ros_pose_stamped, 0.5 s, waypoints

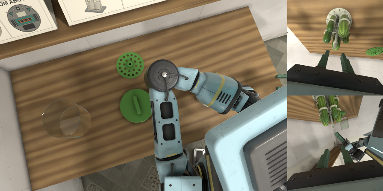R 400 -189 268, 7 99 -14, -100 7 0, 38. L 398 12 228, 53 3 -85, -6 100 0, 37. Base. Camera 184 353 1118, 19 0 -98, 0 -100 0
right_pose: {position: {x: 0.4001, y: -0.1887, z: 0.2681}, orientation: {x: -0.515, y: 0.550, z: 0.447, w: 0.481}}
right_gripper: {position: 0.0376}
left_pose: {position: {x: 0.3982, y: 0.0121, z: 0.2279}, orientation: {x: -0.029, y: 0.960, z: 0.008, w: 0.278}}
left_gripper: {position: 0.0369}
base: {forward: 0.0000, left: 0.0000, turn_left: 0.000}

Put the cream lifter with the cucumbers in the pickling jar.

right_pose: {position: {x: 0.4004, y: -0.1883, z: 0.2681}, orientation: {x: -0.515, y: 0.551, z: 0.448, w: 0.481}}
left_pose: {position: {x: 0.4109, y: 0.0089, z: 0.2291}, orientation: {x: -0.031, y: 0.961, z: 0.009, w: 0.276}}
base: {forward: -0.0001, left: 0.0000, turn_left: 0.000}
